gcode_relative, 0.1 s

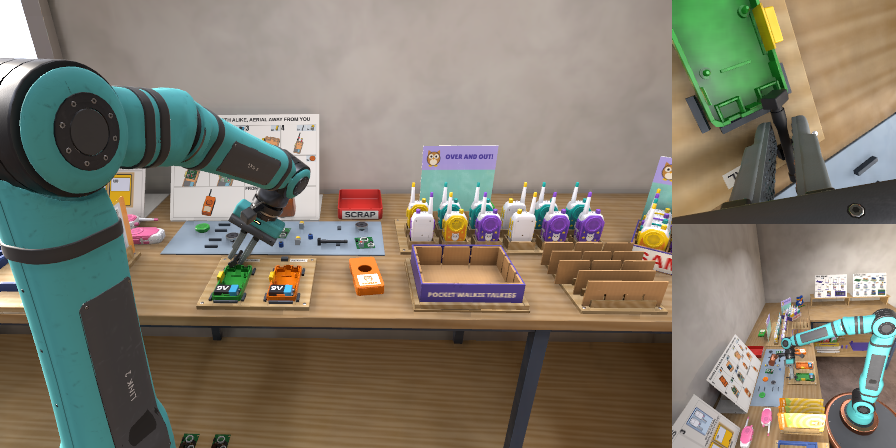R 359 380 26, -50 22 -84, -65 55 53, 14. Base. Camera 97 -479 523, 47 77 -43, 85 -53 -2

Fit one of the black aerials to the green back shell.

G91 G1 X0.0 Y0.0 Z0.0 A0.0 B0.0 C0.0 S0.0
